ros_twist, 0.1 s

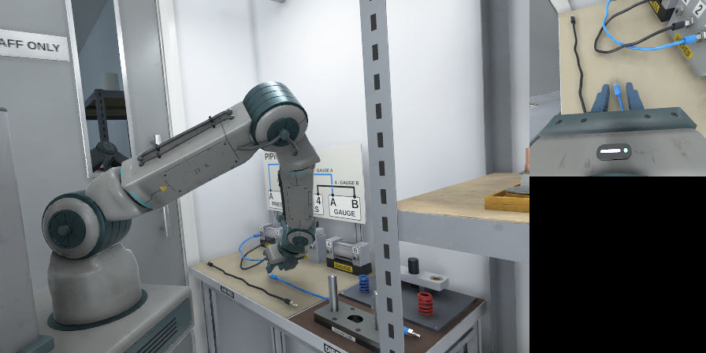R 513 -202 39, 54 52 -66, 69 -72 0, 30. Base. Camera -398 -489 389, 95 31 -8, 30 -95 -8

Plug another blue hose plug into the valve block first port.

twist: {linear: {x: 0.005, y: -0.001, z: 0.003}, angular: {x: 0.01, y: -0.03, z: 0.03}}
gripper: {position: 0.030}
cmd_vel: {linear: {x: 0.000, y: 0.000}, angular: {z: 0.00}}
